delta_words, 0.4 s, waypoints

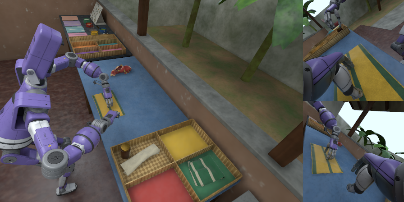R -170 883 775, 13 91 40, 28 -42 86, 40, tips 15 20 124, 21 74 125, 4 75 125, -13 75 121. L -273 1003 1068, 0 100 0, -45 0 89, 74, tips 15 -2 124, 21 -91 125, 4 -91 125, -13 -92 122. Base. Camera 1025, 7 66 75, 99 -11 0

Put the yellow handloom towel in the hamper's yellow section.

R right 0 tipaway 0 open 1t500500500i500499500r500499500 L down 10 tipaway 0 open 1t500500500i500500500m500500500r500500500 B500500500
